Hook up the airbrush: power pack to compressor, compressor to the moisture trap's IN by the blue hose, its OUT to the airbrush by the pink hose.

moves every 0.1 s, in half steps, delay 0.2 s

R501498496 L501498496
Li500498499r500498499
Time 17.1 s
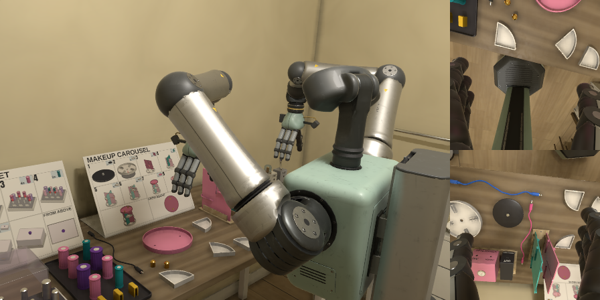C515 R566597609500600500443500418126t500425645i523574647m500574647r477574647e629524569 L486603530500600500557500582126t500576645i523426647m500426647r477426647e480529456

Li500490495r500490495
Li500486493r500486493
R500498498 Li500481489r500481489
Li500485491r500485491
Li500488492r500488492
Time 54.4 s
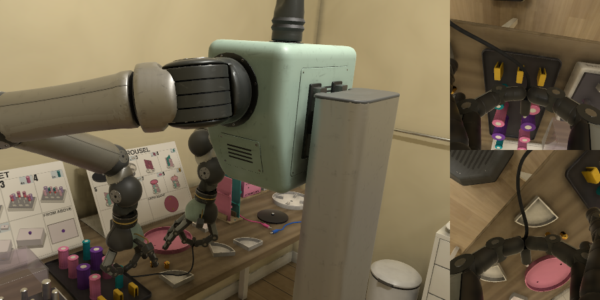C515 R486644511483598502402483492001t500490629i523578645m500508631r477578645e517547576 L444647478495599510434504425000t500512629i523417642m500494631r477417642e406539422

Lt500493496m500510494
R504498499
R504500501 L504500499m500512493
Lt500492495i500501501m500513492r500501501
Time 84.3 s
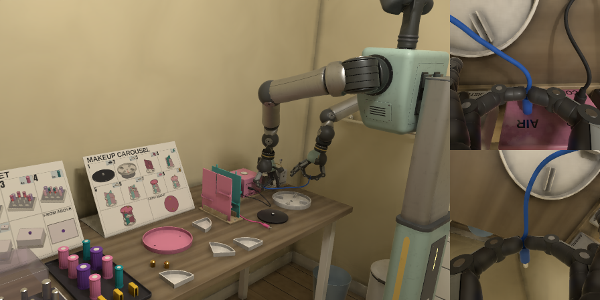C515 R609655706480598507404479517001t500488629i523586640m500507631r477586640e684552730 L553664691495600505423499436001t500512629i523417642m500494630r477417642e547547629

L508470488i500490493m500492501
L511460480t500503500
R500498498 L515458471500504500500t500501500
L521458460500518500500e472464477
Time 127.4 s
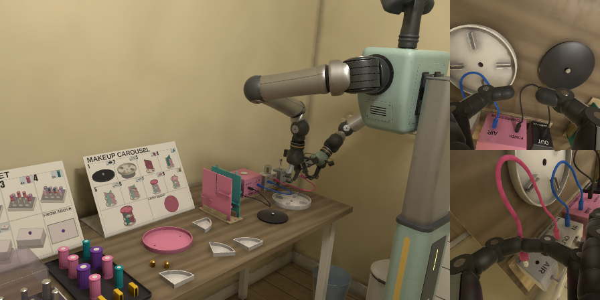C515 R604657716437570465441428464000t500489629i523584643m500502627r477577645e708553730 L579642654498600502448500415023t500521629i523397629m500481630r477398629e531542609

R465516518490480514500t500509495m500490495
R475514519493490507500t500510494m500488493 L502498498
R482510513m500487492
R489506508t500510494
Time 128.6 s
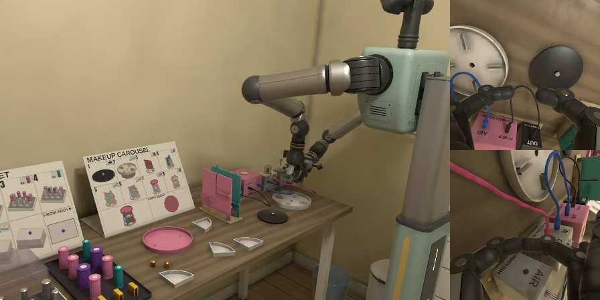C515 R592662721438557446459418461000t500490629i523588641m500502629r477577645e684564724 L578642650497600501450500413023t500521629i523397629m500481630r477398629e530541605

hold
hold
hold
hold
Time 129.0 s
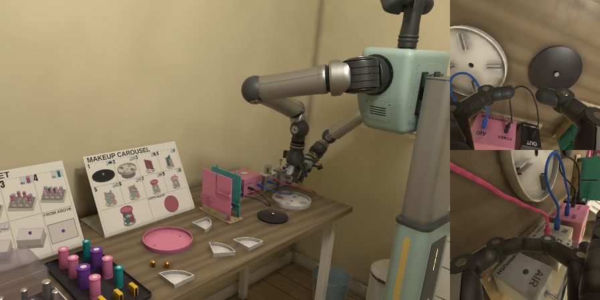C515 R592662721438557446459418461000t500490629i523588641m500502629r477577645e684564724 L578642650498600501450500413023t500521629i523397629m500481630r477398629e529542604

hold
hold
hold
hold
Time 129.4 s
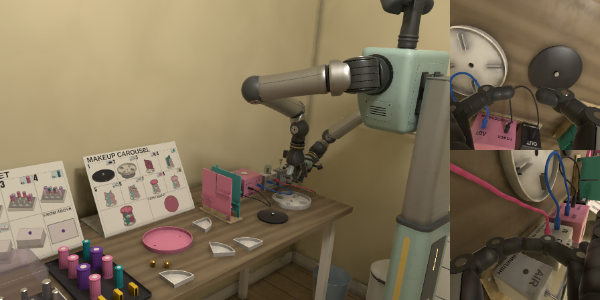C515 R592662721438557446459418461000t500490629i523588641m500502629r477577645e684564724 L578642650497600501450500413023t500521629i523397629m500481630r477398629e529542604

hold
hold
hold
R511490494t500508494i500502499m500489493r500503499
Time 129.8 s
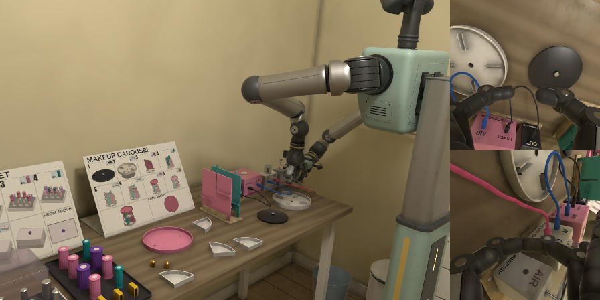C515 R592662721438557446459418461000t500490629i523588641m500502629r477577645e684564724 L578642650497600501450500413023t500521629i523397629m500481630r477398629e529542604

R523482490502502498500t500501498i500507495m500500498r500510495
R532476488505514491500t500492500i500508494m500512501r500518490
R540472485505526485500t500489501i500512490m500516502r500517489
R552472483506542475500t500491501r500513491
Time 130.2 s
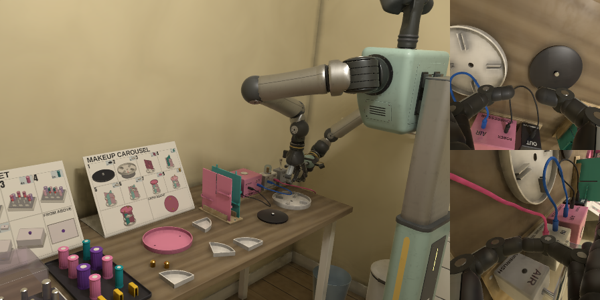C515 R596660720438560449454420462000t500488629i523593637m500505628r477587640e692560727 L578642650498600501450500413023t500521629i523397629m500481630r477398629e529542604

R560476483504554465500t500494500r500509493e589464511
R565488487497558462500e570470504
R563498491493560463500r500504497e551482499
R562510495488562464500e536492496
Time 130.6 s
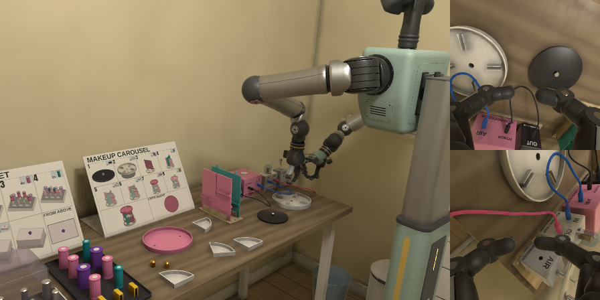C515 R607656718438573471430432478020t500480629i523602630m500518630r477600631e708555729 L578642650497600501450500413023t500521629i523397629m500481630r477398629e529542604

R559512498482560467500
R561516500474562470500
R563518501471566471500
R559516500467566475500
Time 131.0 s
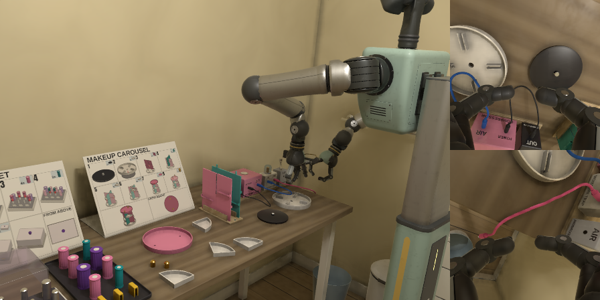C515 R620658718450586487414453522022t500479629i523602629m500519630r477603629e717552728 L578642650497600501450500413023t500521629i523397629m500481630r477398629e529542604

R555514499464566482500
R544512498463564488500e523500492
R538508499464562492500e525498492 L500498498
R528506499471552497500e523500492
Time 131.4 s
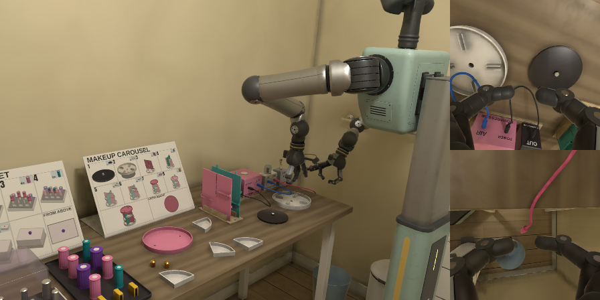C515 R633662718459590487432479570022t500479629i523602629m500519630r477603629e723552726 L578642650497600501450500413023t500521629i523397629m500481630r477398629e530542604

R520504499480536499500e517502493
R508502497490518500500e509504494
Re502504498
R500498498
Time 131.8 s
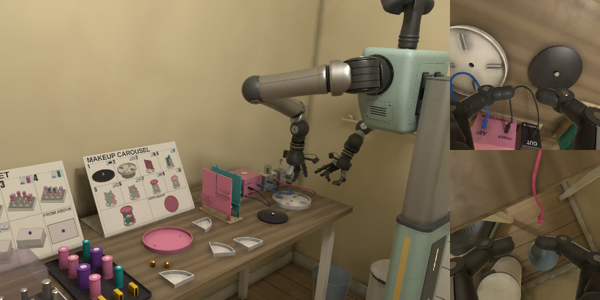C515 R639664718456588484459496591022t500479629i523602629m500519630r477603629e729552725 L578642650497600501450500413023t500521629i523397629m500481630r477398629e529542604

hold
R502500500500500502500
R505510505497502509500
R509524515496504515500
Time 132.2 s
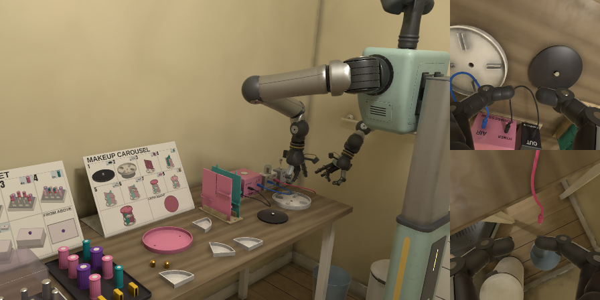C515 R638664718456588484460496592022t500479629i523602629m500519630r477603629e729552724 L578642650497600501450500413023t500521629i523397629m500481630r477398629e529542604

R510538525494506523500
R511548527493508530500
R505558528494510534500
R496562523496508535500
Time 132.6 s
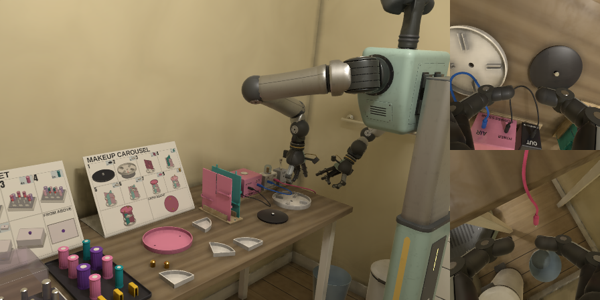C515 R640670723444581483464495593022t500479629i523602629m500519630r477603629e731555722 L578642650497600501450500413023t500521629i523397629m500481630r477398629e529542604

R490562512496508535500
R482556503498508533500
R481546495497508531500
R483536493497508531500
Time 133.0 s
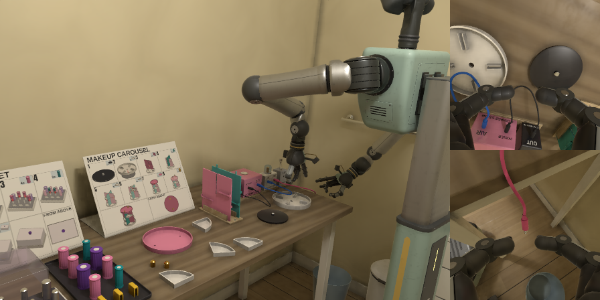C515 R638683727425564483471491595022t500479629i523602629m500519630r477603629e728568716 L578642650497600501450500413023t500521629i523397629m500481630r477398629e529542604

R486528492498506525500
R491518493501504516500
R495508497501502508500
R499502496501502504500
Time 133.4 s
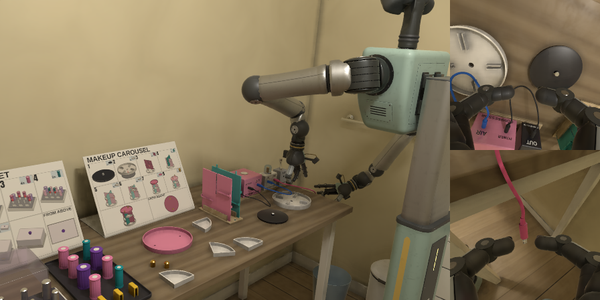C515 R635690726413547486477488597022t500479629i523602629m500519630r477603629e721583706 L578642650497600501450500413023t500521629i523397629m500481630r477398629e529542604

hold
R500498498
R498498498
R489498494
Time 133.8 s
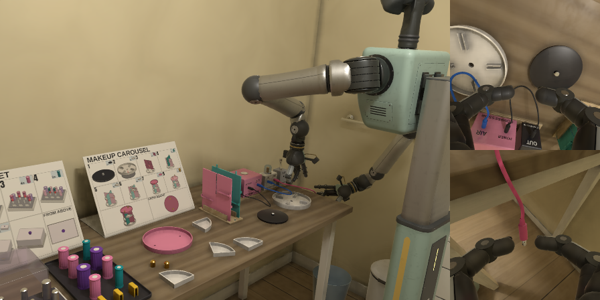C515 R634691726412545487479487597022t500479629i523602629m500519630r477603629e719586704 L578642650497600501450500413023t500521629i523397629m500481630r477398629e529542604

R480498489
R472500489498500500500
R470502489498502500500
R472506493
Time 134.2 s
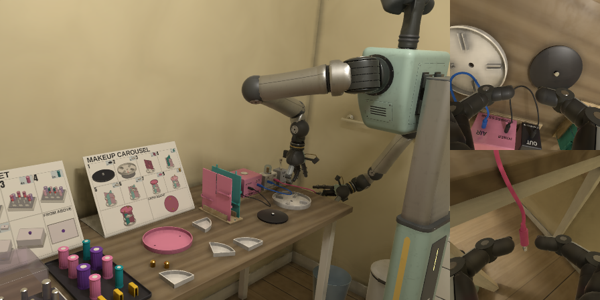C515 R631691725412545487479487597022t500479629i523602629m500519630r477603629e718587704 L578642650497600501450500413023t500521629i523397629m500481630r477398629e529542604

R479508494500502502500
R485504496
R491504495
R496500499500500500500
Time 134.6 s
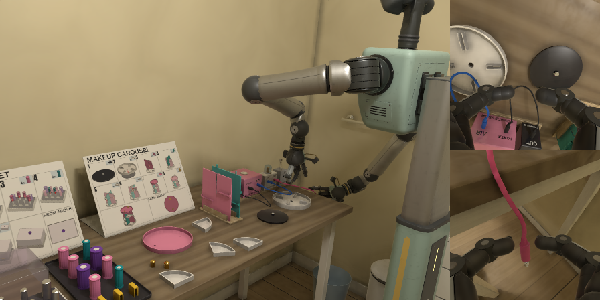C515 R626693724411544487480488597022t500479629i523602629m500519630r477603629e714589702 L578642650497600501450500413023t500521629i523397629m500481630r477398629e529542604

hold
hold
hold
R498500498t500504500m500497500
Rt500506500m500495500
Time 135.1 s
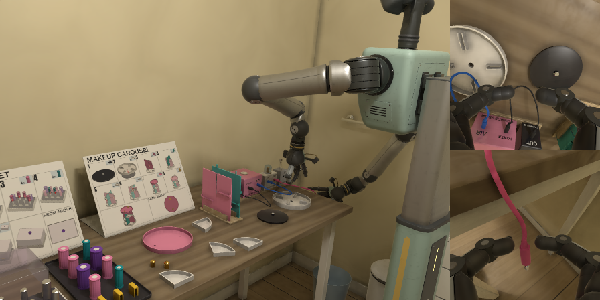C515 R625693724411544487480488597022t500479629i523602629m500519630r477603629e712590701 L578642650497600501450500413023t500521629i523397629m500481630r477398629e529542604

R498498498
Rt500504500m500495500
R500498498t500503500m500495500
Rt500503500m500495500
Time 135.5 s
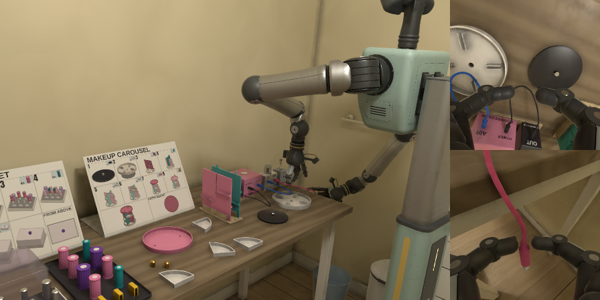C515 R624693724411544487480488597013t500484629i523602629m500514630r477603629e712590701 L578642650497600501450500413023t500521629i523397629m500481630r477398629e529542604

Rt500504500m500495500
Rt500504500m500495500
Rt500501498m500497498
Rt500506496i500496503m500490494r500497503
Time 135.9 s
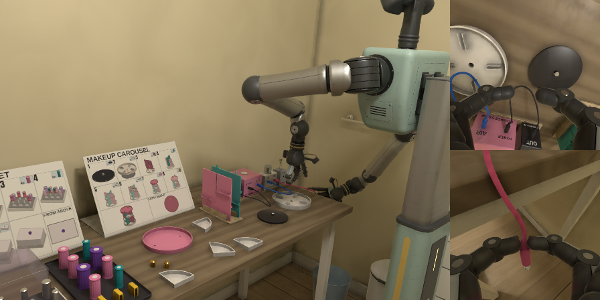C515 R624693724411544487480488597005t500487630i523602629m500509631r477603629e712590701 L578642650497600501450500413023t500521629i523397629m500481630r477398629e529542604

Rt500510494i500494505m500485490r500494505
Rt500510494i500494505m500484490r500492506
Ri500494505r500494505
Ri500493505r500494505
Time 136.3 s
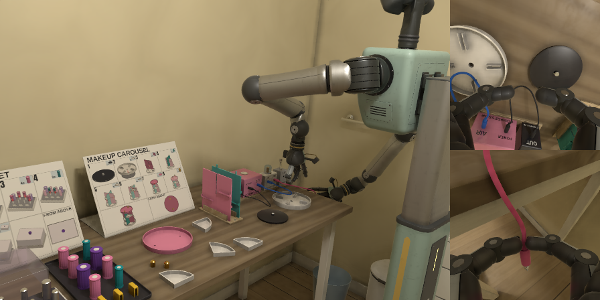C515 R624693724411544487480488597002t500488629i523597633m500508630r477597634e712590701 L578642650497600501450500413023t500521629i523397629m500481630r477398629e529542604

R500496498500500498500i500493504r500493505
R502482500501496492500t500507496i500493504m500489493
R507466503503492481500t500504498i500493504m500493496e526444556
R511450502505486471500i500494504m500492496r500496503
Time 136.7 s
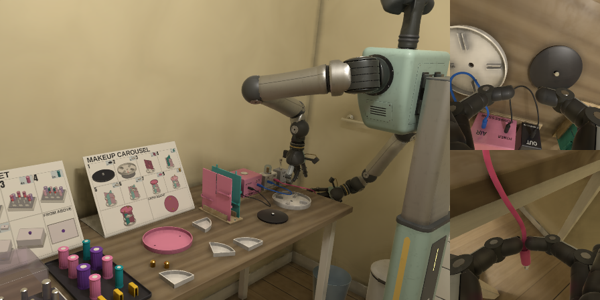C515 R624693724412545487480488597001t500488628i523590638m500507630r477591639e712590701 L578642650497600501450500413023t500521629i523397629m500481630r477398629e529542604

R510438500510482464500t500505497i500494503r500495503
R512432498513478459500t500506496i500494503m500490494r500497502
R510424498518472454500t500507496i500494503m500488493r500500499
R510426496524466453500t500508495m500487492r500500499
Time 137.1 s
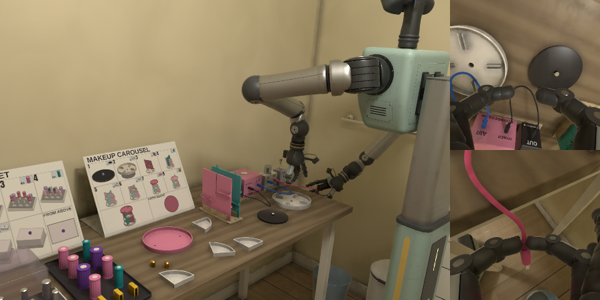C515 R626682724426564482467489594002t500488629i523582643m500508631r477585642e719574715 L578642650497600501450500413023t500521629i523397629m500481630r477398629e529542604

R508428497529460456500t500509495m500485491r500499500
R501432494532456462500t500510494m500484490r500495503e452438539
R493436493537450465500r500494503
R490446492540446473500t500508495i500501500m500487492r500496502
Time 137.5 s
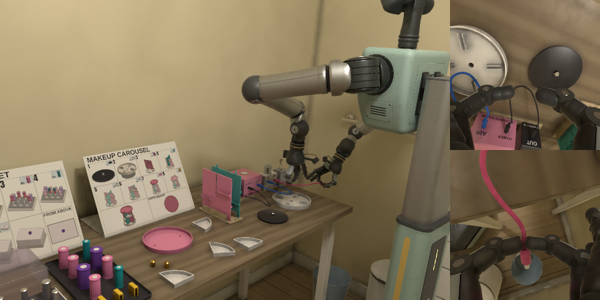C515 R629668724455587482441486580001t500488629i523578645m500507630r477584642e719556726 L578642650497600501450500413023t500521629i523397629m500481630r477398629e529542604

R488454488540442483500t500506497i500503498m500491495r500499500
R485468484536442498500t500505498i500506497m500492496r500504498
R478478481534440510500t500506497i500507496m500491495r500506497e487484506
R470486481528442521500
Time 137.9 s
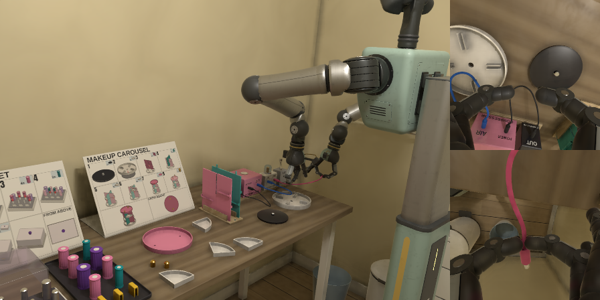C515 R627657722474596497411477539002t500488629i523580644m500507631r477581644e709545732 L578642650498600501450500413023t500521629i523397629m500481630r477398629e530541604

R464490480519442529500t500507496m500489494r500503498
R462498480510442537500m500488493
R458502483503440542500t500508495m500488492r500499500
R455504488495442543500t500509495i500499501m500487492
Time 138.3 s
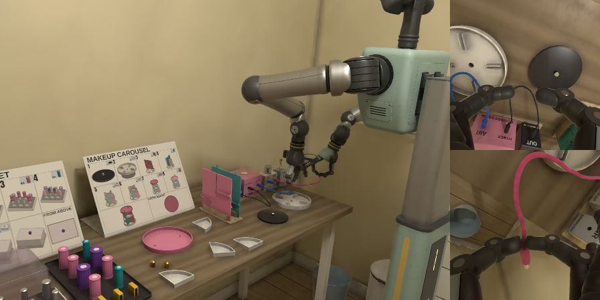C515 R620655719459591498409459499001t500488629i523585641m500507631r477585641e710544732 L578642650497600501450500413023t500521629i523397629m500481630r477398629e529542604

R452506490489446542500i500498502m500486491r500498501
R446512493486452537500e451530496
R446516495487460531500t500510494i500496502m500485490r500497502e432534496
R449518499486466525500t500508495i500498501m500488492
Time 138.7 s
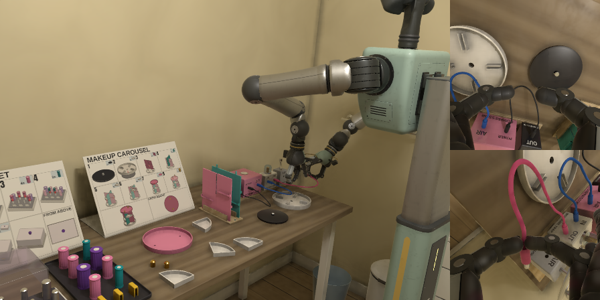C515 R610656716439574473433433467001t500489629i523585642m500507631r477584642e711549731 L578642650497600501450500413023t500521629i523397629m500481630r477398629e529541604

R456522502487474519500t500505497m500491495r500501500
R461518511492482512500t500504498i500505497m500494497r500505497
R468516516495488507500i500507496m500493496r500507496
R471512519497494505500
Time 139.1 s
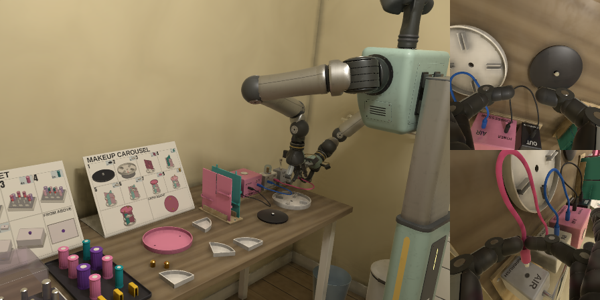C515 R599660716437560452454420461001t500489629i523582643m500507631r477583643e696557729 L578642650497600501450500413023t500521629i523397629m500481630r477398629e529542604

R476512516498496502500t500506497m500491495
R484508511t500504497i500502499m500494496r500502499
R489504508i500503498r500503498
Rt500505497m500493495
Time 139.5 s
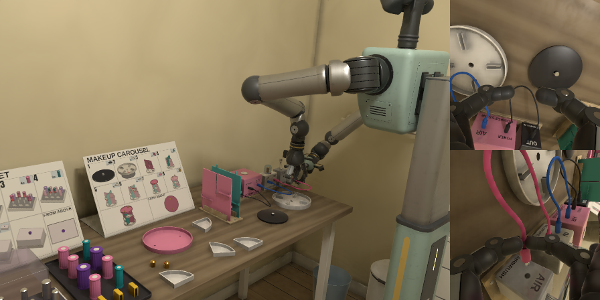C515 R593663720438557447459418460001t500488629i523589640m500507631r477589639e685562725 L578642650497600501450500413023t500521629i523397629m500481630r477398629e529541604

hold
Rt500506497i500499500m500491495r500499500
hold
R500498498502502502500t500504498i500499500m500493497
R502496500505506505500i500501500m500492496r500501500
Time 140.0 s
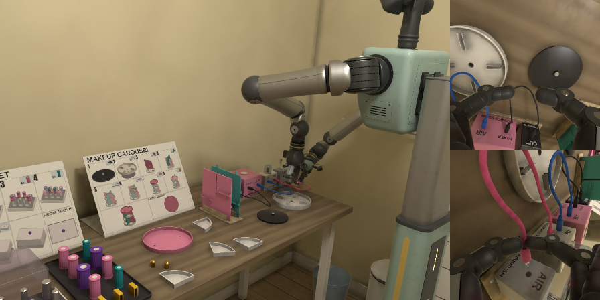C515 R592664721437557447459418460001t500488629i523591638m500507631r477591638e683563724 L578642650497600501450500413023t500521629i523397629m500481630r477398629e529541604

R502494500507510507500t500505497i500501500m500491495
R498496502505508505500i500500501r500499501
R495498505503504504500t500506496i500498501m500490494
R493498505t500507496m500489493r500497502
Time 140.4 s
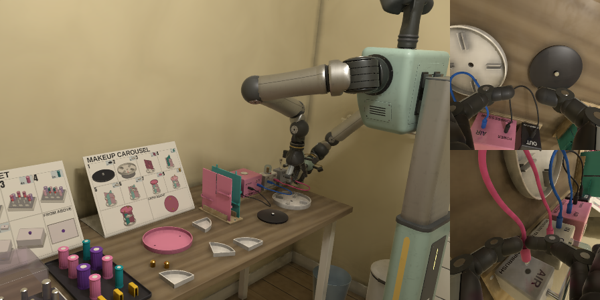C515 R592664721434557451459418459001t500489629i523591638m500507631r477591638e687563725 L578642650498600501450500413023t500521629i523397629m500481630r477398629e529541604

R493498505
R493498505t500508495i500497502m500488492r500497502
R493498505
R493498505i500496502m500486492r500497502
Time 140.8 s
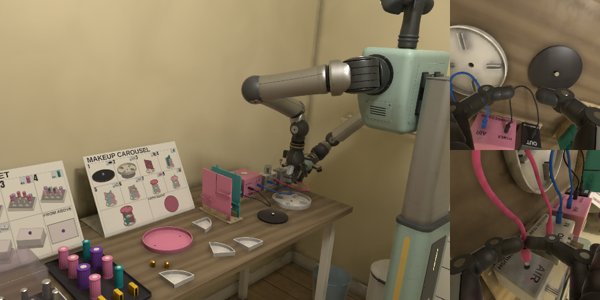C515 R591664723432556453460418459001t500489629i523589639m500507631r477589640e686564725 L578642650497600501450500413023t500521629i523397629m500481630r477398629e529541604

R493496505
R491496506t500509494i500496502m500485490r500497501
R489496508
R489496508502500502500t500511494i500496502m500484489r500497501
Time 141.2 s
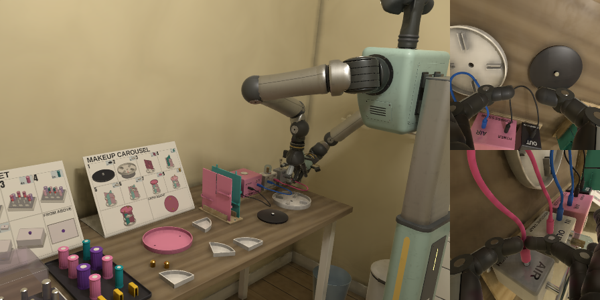C515 R589664724432556453460418459000t500489629i523585642m500507631r477586642e684565724 L578642650497600501450500413023t500521629i523397629m500481630r477398629e529541604

R490496510504498501500i500496502r500495502
R488496512505496503500
R486494513507496505500
R484494515507498505500
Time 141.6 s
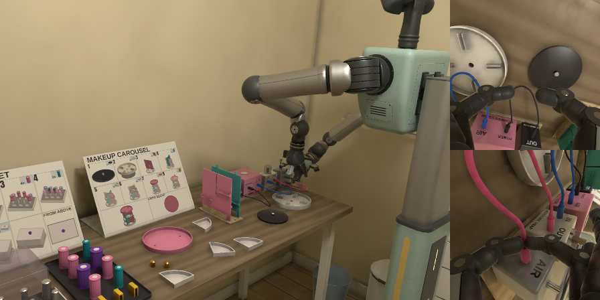C515 R588664725433557453460418458000t500489629i523581644m500507631r477582643e682565723 L578642650497600501450500413023t500521629i523397629m500481630r477398629e529541604

R484494515505498503500i500498501m500483489r500497502
R486494513
hold
R488494510
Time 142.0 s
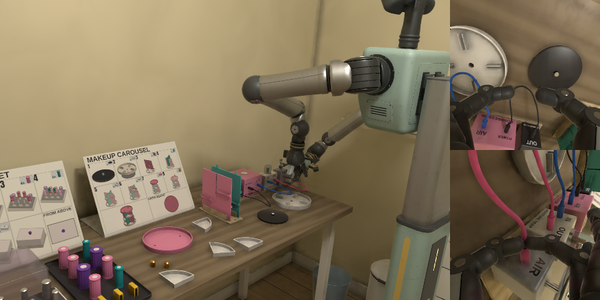C515 R587664726433557452463418455000t500489629i523579645m500507631r477580644e680566722 L578641650497600501450500413023t500521629i523397629m500481630r477398629e530541604

R491494508
R495496505
R496496503
R500496498
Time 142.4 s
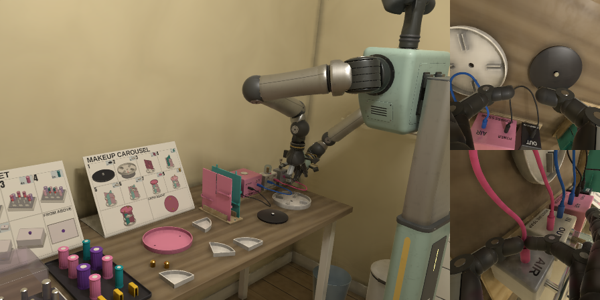C515 R587664726432556452463418455000t500489629i523578645m500507631r477580644e681565723 L578642650497600501450500413023t500521629i523397629m500481630r477398629e530542604

R503496495
R503496495
hold
hold
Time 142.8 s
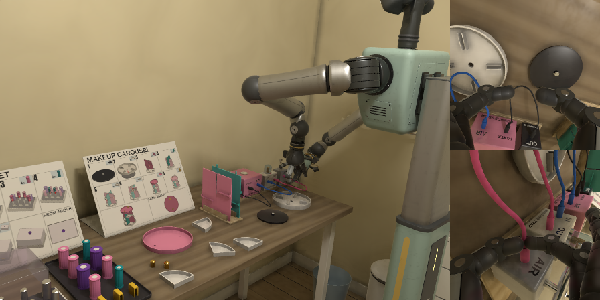C515 R587664726432556453464419455000t500489629i523578645m500507631r477580644e682565723 L578642650498600501450500413023t500521629i523397629m500481630r477398629e529542604

hold
R503498493t500511493
R505498493t500508494i500504498m500487491r500502499
Rt500500498i500514492m500499496r500507496
R507498495t500492501i500514492m500510499r500515491
